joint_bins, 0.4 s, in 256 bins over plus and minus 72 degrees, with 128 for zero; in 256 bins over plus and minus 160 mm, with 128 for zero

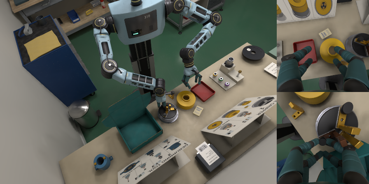R joints 73 12 -106 75 -102 67 -103, 463 -15 101, 0 1 -100, 99 -17 0, 14, tips 19 -15 130, 19 15 130, -19 5 128, -19 -5 128. L joints 26 60 -58 128 -156 76 -19, 435 225 171, 49 5 -87, 12 -99 1, 56, tips 19 36 131, 19 -36 131, -19 -36 131, -19 36 131. Torso joints 905. Base. Camera 997 -176 1138, -55 3 -84, 27 95 -15

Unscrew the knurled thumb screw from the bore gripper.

127 128 130 130 125 130 164 44 129 116 132 128 147 135 128 142 134 128 115 134 128 128 128 128 128 128 128 128 128 128 128 128 128 128 128 128 128 128 128 128 128 128 128 128
